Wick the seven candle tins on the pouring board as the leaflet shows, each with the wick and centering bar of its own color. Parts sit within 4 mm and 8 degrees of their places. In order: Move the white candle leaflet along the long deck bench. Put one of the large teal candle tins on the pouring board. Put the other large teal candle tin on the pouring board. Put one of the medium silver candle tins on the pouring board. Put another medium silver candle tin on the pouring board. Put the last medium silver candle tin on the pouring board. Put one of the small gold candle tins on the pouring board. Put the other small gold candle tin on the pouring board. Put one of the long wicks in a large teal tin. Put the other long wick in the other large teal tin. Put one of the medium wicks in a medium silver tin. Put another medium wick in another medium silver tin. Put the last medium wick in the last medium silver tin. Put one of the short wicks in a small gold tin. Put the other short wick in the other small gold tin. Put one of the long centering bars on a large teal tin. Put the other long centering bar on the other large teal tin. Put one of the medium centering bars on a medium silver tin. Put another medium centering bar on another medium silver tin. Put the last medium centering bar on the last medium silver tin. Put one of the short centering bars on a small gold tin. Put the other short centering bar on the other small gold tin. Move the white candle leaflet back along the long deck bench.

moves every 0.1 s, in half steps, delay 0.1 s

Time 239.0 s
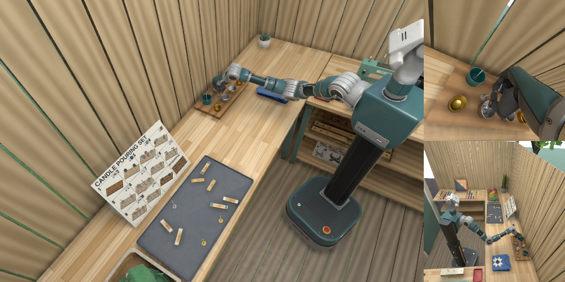C553 R491767552495600504431494572000t518537606i519552608m506543572r490541564l478539558e590740512

R487500596503502501500
R493506568
R497512540
R500510515
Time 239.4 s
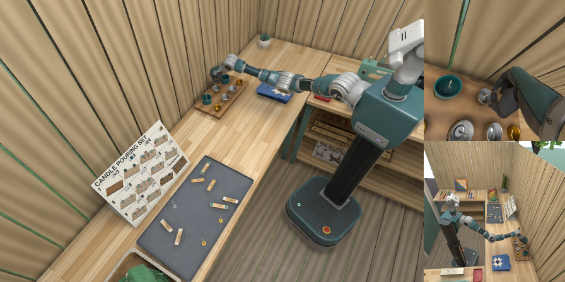C553 R488767572495600504433494574000t518537606i519552608m506543572r490541564l478539558e583730515

hold
hold
hold
hold
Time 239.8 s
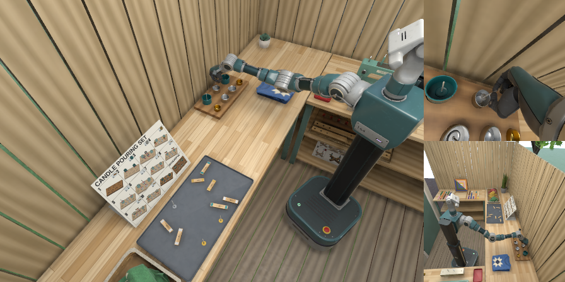C553 R488769574495600505433493574000t518537606i519552608m506543572r490541564l478539558e581729515

hold
hold
R502498495
hold
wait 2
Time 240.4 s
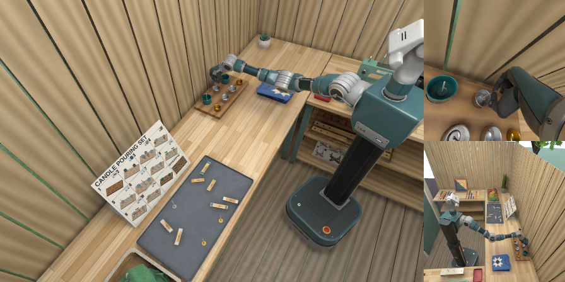C553 R488769574495600505433493574000t518537606i519552608m506543572r490541564l478539558e582729515

R504518500
R506536504
R505546502
R504540498502500499500
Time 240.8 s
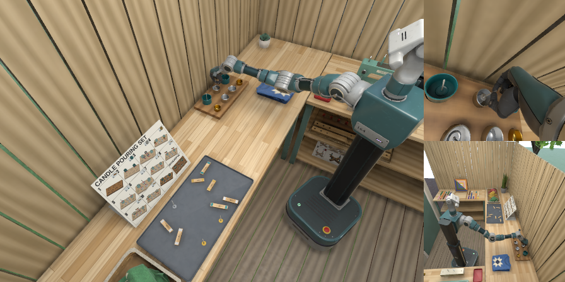C553 R488772575495600505433493574000t518537606i519552608m506543572r490541564l478539558e581730514

R504530498
R504520498
Rt500501500i500499500
R505502496t500499500i500501500
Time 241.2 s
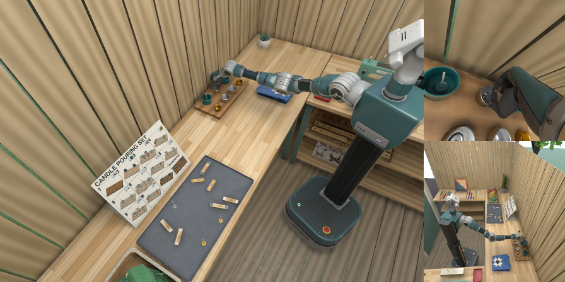C553 R488779575496600506433493574000t518537606i519552608m506543572r490541564l478539558e580730513

Rt500498500i500502500
Rt500497500i500503500
Rt500497500i499503500
Rt500495501i499508500m500500501r500500501l500500501
